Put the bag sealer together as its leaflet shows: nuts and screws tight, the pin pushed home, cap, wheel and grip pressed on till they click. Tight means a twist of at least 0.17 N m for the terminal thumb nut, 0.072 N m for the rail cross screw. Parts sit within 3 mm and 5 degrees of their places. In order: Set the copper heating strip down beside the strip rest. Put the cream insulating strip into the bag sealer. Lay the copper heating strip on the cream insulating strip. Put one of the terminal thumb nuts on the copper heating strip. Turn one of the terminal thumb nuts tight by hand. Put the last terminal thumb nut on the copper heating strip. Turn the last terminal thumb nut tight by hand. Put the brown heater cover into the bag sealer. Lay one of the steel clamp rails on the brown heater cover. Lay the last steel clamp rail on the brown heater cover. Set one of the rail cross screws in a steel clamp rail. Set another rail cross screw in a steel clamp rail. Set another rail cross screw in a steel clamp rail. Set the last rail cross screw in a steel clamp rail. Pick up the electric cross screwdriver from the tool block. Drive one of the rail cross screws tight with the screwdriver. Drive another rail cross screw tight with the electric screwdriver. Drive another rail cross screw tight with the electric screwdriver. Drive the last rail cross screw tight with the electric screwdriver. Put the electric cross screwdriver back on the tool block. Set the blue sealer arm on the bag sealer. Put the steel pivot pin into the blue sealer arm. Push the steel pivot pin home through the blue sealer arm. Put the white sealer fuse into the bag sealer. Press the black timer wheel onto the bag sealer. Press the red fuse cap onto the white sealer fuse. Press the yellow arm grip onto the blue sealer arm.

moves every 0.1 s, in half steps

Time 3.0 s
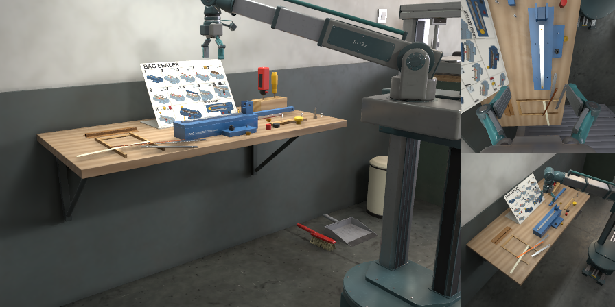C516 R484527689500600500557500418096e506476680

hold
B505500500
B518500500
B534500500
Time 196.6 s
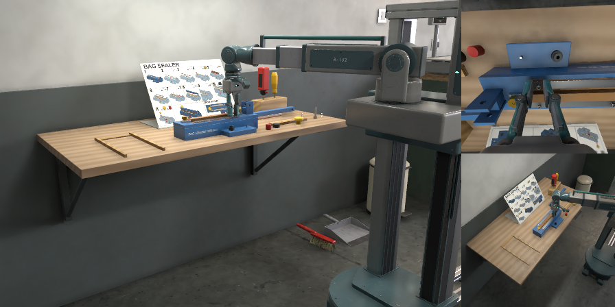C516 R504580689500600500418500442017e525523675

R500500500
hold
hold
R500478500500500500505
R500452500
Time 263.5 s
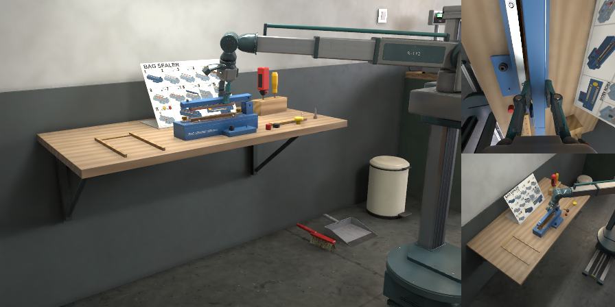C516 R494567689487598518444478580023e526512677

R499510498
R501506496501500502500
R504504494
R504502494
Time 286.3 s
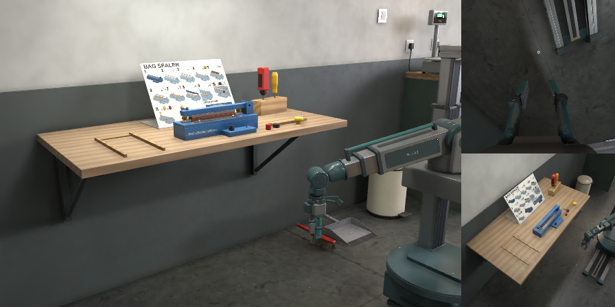C516 R582693645500600501526501403036e606628647

R500552500e500552500
R500552500e500552500
R500552500e500552500
R500552500e500552500
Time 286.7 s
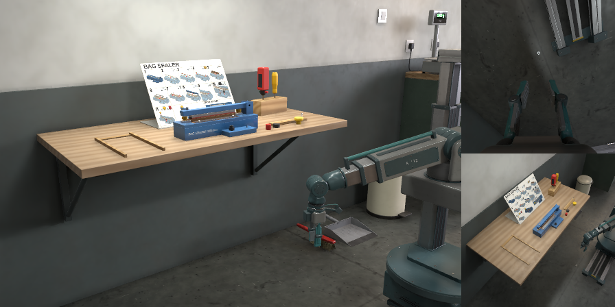C516 R582702645500600501526501403036e606637647

R500550500e500550500
R500548500e500548500
R500548500e500548500
R500544500e501546502
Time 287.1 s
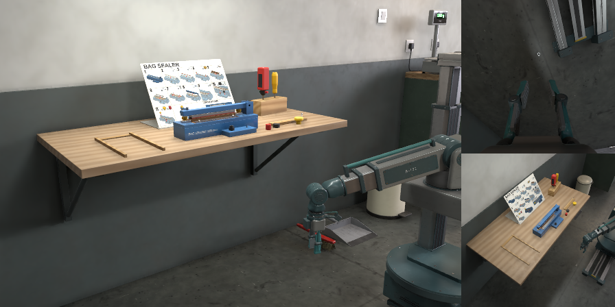C516 R582710645500600501526501403036e606645647

R500540500e500542500
R500530500e503534501
R500522500e501524502
R500514500
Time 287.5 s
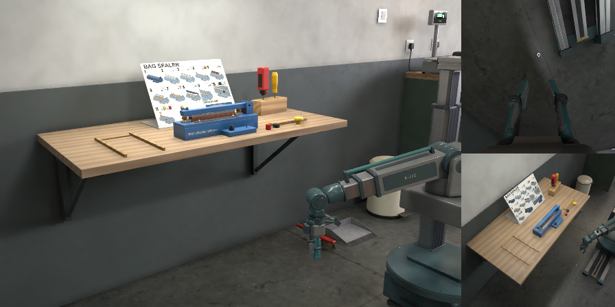C516 R582714645500600501526501403036e606650647

hold
hold
hold
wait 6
R499520503502514493500
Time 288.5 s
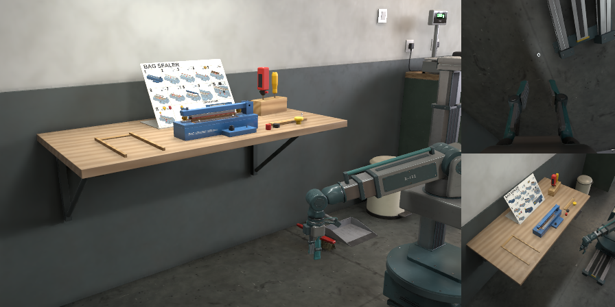C516 R582715645500600501526501403036e606651647

R498542507503528484500
R500558511503538478500
R501564515502542476500
R501564515501542474500
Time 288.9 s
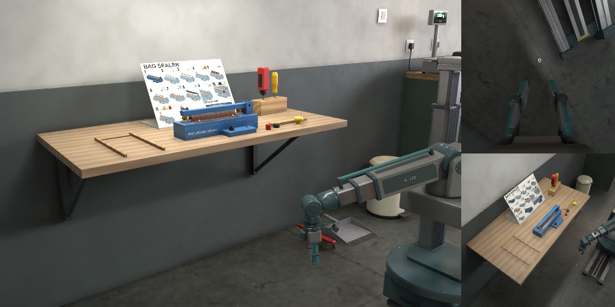C516 R582722646510599501509500400036e600658648

R501566515501542474500
R500564513500542475500
R501564515497542473500
R500562513495544474500
